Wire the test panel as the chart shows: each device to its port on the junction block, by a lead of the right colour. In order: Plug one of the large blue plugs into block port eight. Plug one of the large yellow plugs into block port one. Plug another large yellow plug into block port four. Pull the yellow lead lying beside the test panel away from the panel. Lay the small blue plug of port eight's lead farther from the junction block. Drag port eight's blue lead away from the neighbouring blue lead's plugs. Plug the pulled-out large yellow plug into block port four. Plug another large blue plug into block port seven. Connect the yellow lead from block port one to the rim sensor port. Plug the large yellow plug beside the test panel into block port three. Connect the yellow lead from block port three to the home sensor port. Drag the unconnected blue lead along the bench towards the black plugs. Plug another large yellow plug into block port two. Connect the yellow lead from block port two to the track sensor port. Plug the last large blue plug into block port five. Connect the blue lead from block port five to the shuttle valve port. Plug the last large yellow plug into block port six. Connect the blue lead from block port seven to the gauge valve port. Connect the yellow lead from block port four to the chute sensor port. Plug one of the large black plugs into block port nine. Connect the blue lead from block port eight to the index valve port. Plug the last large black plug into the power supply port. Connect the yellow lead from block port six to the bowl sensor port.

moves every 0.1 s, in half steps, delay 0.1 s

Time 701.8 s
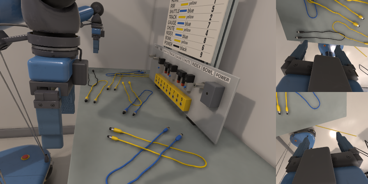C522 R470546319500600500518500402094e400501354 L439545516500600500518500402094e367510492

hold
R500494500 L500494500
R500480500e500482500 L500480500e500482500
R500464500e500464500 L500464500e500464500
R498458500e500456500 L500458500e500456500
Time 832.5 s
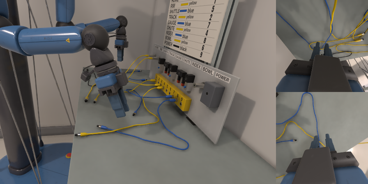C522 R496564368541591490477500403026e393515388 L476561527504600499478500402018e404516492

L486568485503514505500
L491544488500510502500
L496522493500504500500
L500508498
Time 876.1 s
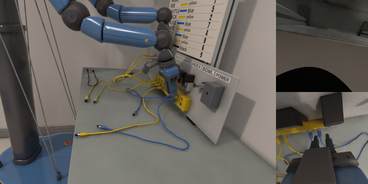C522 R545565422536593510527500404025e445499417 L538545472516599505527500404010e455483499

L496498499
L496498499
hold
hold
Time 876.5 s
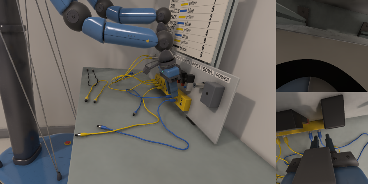C522 R546565422536593510528500404025e445499417 L538545472518598505527500404010e453485499

L496498499500500500513
hold
hold
hold
hold
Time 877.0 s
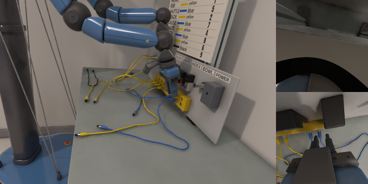C522 R545565422536593510528500404025e445499417 L538545472518598505527500404017e453486499

hold
R498500499 L498498500
R495500497500502500500 L498496500
R480500494500506500500 L494484501
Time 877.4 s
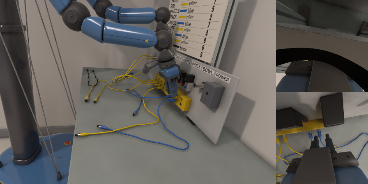C522 R545565422536593510527500404025e445499417 L537544471518598505527500404023e453486499

R461500491500508500500 L487468505
R445500486500510500500 L476464522500496500503
R441498485500512498500 L470472548500490498500
R452498489500510500500 L470484573501484498500
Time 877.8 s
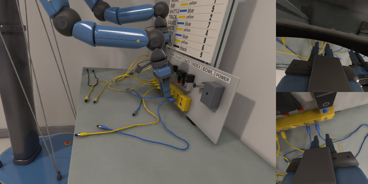C522 R535565418538592507519500402025e433506417 L533538477519598505530499405023e448491503

R472500494 L470496591501482498500
R491500498500502500500 L472502601501482498500
L471504603501480498500
L470504601503480497500
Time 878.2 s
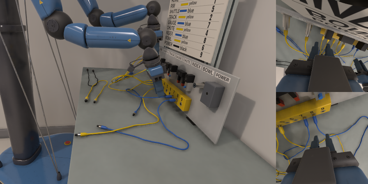C522 R531565418538592507517500401025e429508416 L527537495520598508541499409026e442498510

L468504602503480497500
L468500602501480498500
L468500602501480498500
L470502601503480497500
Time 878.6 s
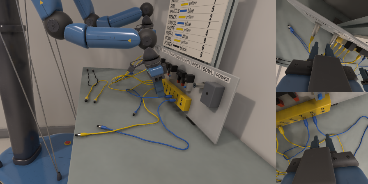C522 R531565418538592507517500401025e429508416 L520537517521597512555499416026e433505519

L470502601503480497500
L468502602504480499500
L468502602504480499500
L468506600503480497500
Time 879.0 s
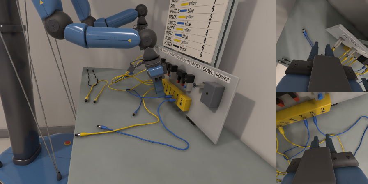C522 R531565418537592507517500401025e429508416 L512538540520597517567500426026e426508526

L468508600503480497500
L466512600503480497500
L465514598503480497500
L467518598504480499500
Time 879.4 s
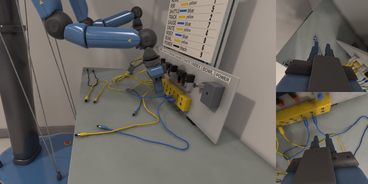C522 R531565418538592507517500401025e429508416 L505540562519596522577499437026e421510532

L467518598504482499500
L467520598503482497500
L467520598503480497500
L465520598504480499500
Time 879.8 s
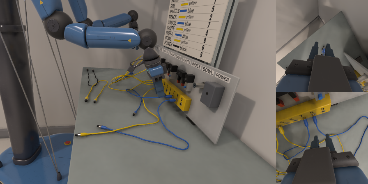C522 R531565418538592507517500401025e429508416 L497545583517595526586499449026e417511536

L467520598504482499500
L467520598504482499500
L467520598506480499500
L467522598506480499500
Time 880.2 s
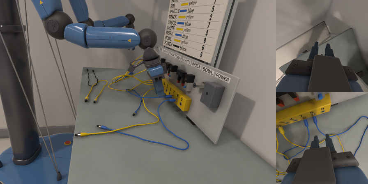C522 R531565418538592507517500401025e429508416 L489550608513594532593500463026e417510544

L467522596504480499500
L468518592504482499500
L472516582504484499500
L479512560504488499500
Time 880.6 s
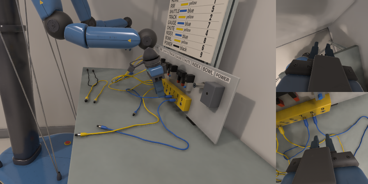C522 R531565418538592507517500401025e429508416 L482554626509593535597500475026e418508550

L489506533502494500500
L497500513
hold
L500498500
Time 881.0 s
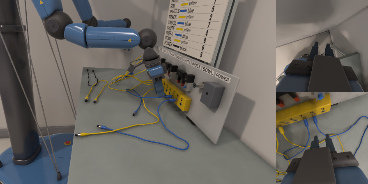C522 R531565418538592507517500401025e429508416 L480556633508593536598500479026e419506554

hold
hold
B501498500
B502490500
B505478500
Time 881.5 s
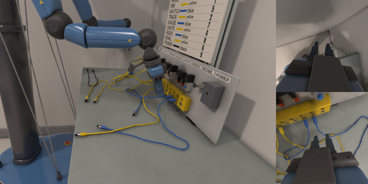C522 R531565417538592506517500401025e429508416 L480556632508593536598500479026e419506554

B508467501
B511458501
B512449500
B514443500
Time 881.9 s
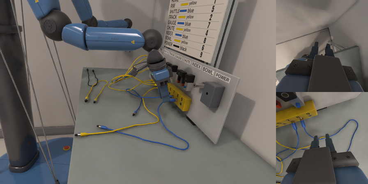C522 R536565399538592506517500401025e434508397 L485556613508593536598500479026e424506535

B515440501
B515438501
B515438500
B515440500
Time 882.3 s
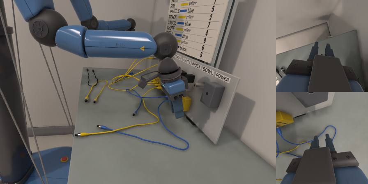C522 R542565375537592507517500402025e439508377 L491556590508593536598500479026e429506515

B513445501
B512451501
B510459500
B508468500
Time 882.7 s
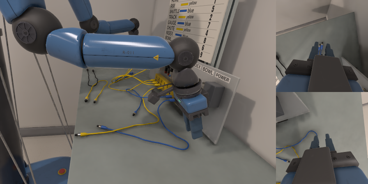C522 R549565351537592507518500402025e446508353 L497555566508593537598500479026e435506491

B505479500
B502491500
hold
hold
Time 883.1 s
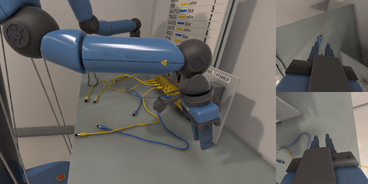C522 R551565344537592507518501402025e449508343 L499555558508593537598500479026e438506481

hold
hold
hold
hold
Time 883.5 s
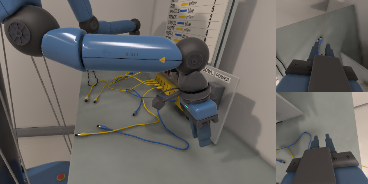C522 R550565345537592507518500402025e448508343 L498556559508593536598500479026e438506481

hold
hold
hold
L499502502
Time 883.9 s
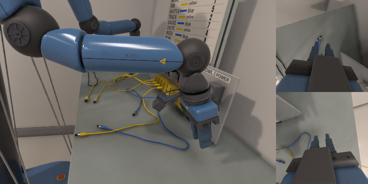C522 R550565345537592507517500402025e448508343 L499555559508593536598500479026e438506481

L499506502502500500500
L499522504504500499500
L497540507506500499500
L496554509506500499500
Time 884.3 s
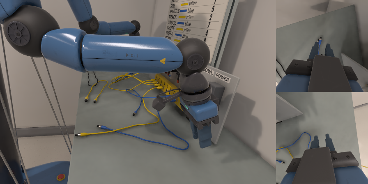C522 R550565345537592507518500402025e448508343 L498559560508592538598500479026e438506481

L498562509504500499500
L499558506
L499544502502500500500
L500528500
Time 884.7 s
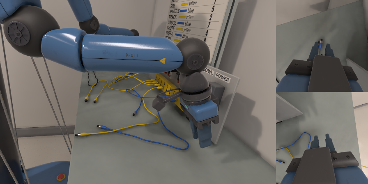C522 R550565345537592507518500402025e448508343 L498572562508591540598500480026e438506481

L500516498
L500506500
hold
L500500500
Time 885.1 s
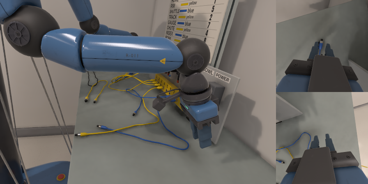C522 R550565345537592507518500402025e448508343 L498575562508591541598500480026e438506482

hold
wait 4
L500500498
hold
hold
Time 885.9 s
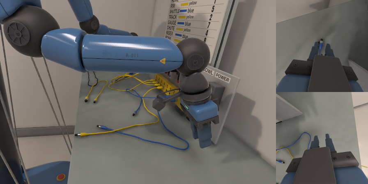C522 R550565345537592507518500402025e448508343 L498575562509591541598500480026e438506482

hold
L502504508
L505512519502500500494
L505522532
L507530539
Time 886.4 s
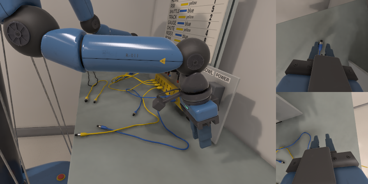C522 R550565345538592507518500402025e448508343 L499577564509591541598500480026e441503485

L507532529
L503530512
L498524500500498500500
L496516493
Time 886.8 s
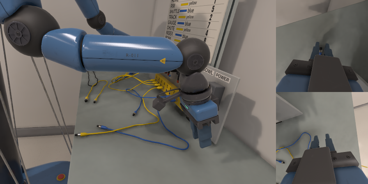C522 R550565345537592507518500402025e448508343 L500584570509591541598500480020e445499491

L496508482
L493504471
L492500467
L494500466
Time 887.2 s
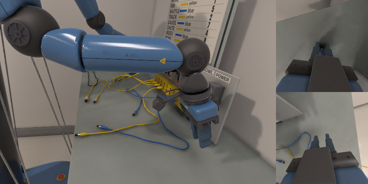C522 R550565345537592507518500402025e448508343 L499586566508591542598500480020e444501488

L497500476
L497502486
hold
hold
